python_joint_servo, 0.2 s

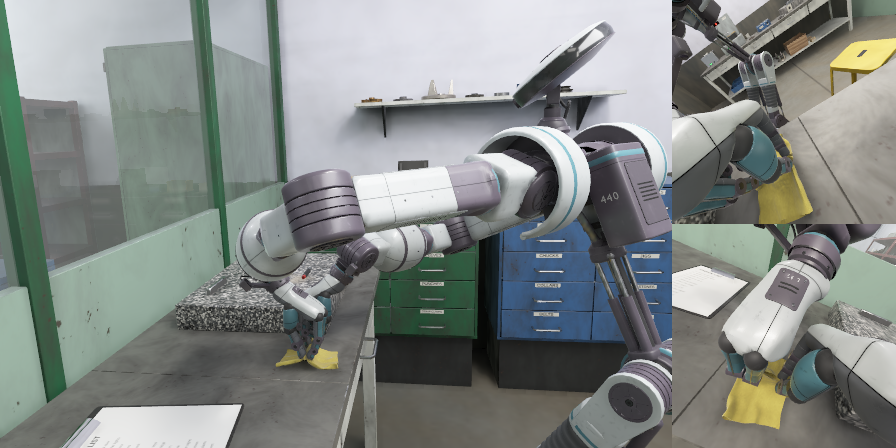R joints 86 -15 -90 89 37 -68 66, 435 511 883, -16 14 -98, 72 70 -2, 0, tips 22 48 153, 26 69 155, 9 56 78. L joints 44 92 -44 105 115 -90 -125, 387 559 884, -3 4 -100, 72 69 0, 0, tips 22 -47 152, 25 -68 154, 9 -56 79. Torso joints 473. Camera -533 1104 1401, 80 -56 -19, -58 -81 -4
right.servo_j([1.497, -0.260, -1.570, 1.547, 0.641, -1.192, 1.144])
right.gripper.move(0.000)
right.move_thumb(0.022, 0.048, 0.153)
right.move_index(0.026, 0.069, 0.155)
right.move_middle(0.009, 0.056, 0.078)
left.servo_j([0.776, 1.600, -0.760, 1.841, 2.008, -1.577, -2.190])
left.gripper.move(0.000)
left.move_thumb(0.022, -0.047, 0.152)
left.move_index(0.025, -0.068, 0.154)
left.move_middle(0.009, -0.056, 0.079)
torso.move(0.473)

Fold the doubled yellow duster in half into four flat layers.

right.servo_j([1.500, -0.260, -1.565, 1.555, 0.646, -1.202, 1.143])
right.gripper.move(0.001)
right.move_thumb(0.023, 0.062, 0.149)
right.move_index(0.027, 0.056, 0.151)
left.servo_j([0.776, 1.607, -0.759, 1.846, 2.016, -1.579, -2.190])
left.move_thumb(0.023, -0.055, 0.150)
left.move_index(0.025, -0.062, 0.151)
left.move_middle(0.009, -0.055, 0.079)
